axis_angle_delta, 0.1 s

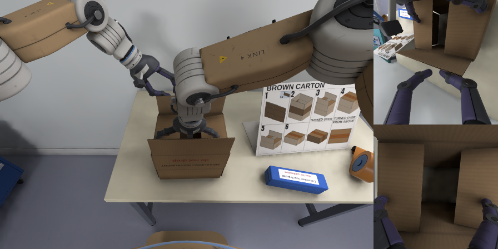R 420 -4 179, 26 3 -96, 2 -100 -2, 126, tips 0 -98 129, 0 97 132. L 538 56 276, 7 -60 -80, -8 79 -60, 14, tips 0 16 146, 0 -15 147. Base. Head 0 50. Camera 95 2 637, 64 0 -77, 0 -100 0

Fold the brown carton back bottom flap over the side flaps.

right position: -0.1 -0.1 -0.8; rotation: -0.87 0.24 0.43 0.9; thumb: 0.0 0.9 0.6; index: 0.0 -1.1 0.7
left position: -1.1 0.5 -0.3; rotation: -0.74 0.07 0.67 0.7; gripper: 1.4; thumb: 0.0 0.0 0.0; index: 0.0 -0.1 0.0
base: 0.0 0.0 0.0
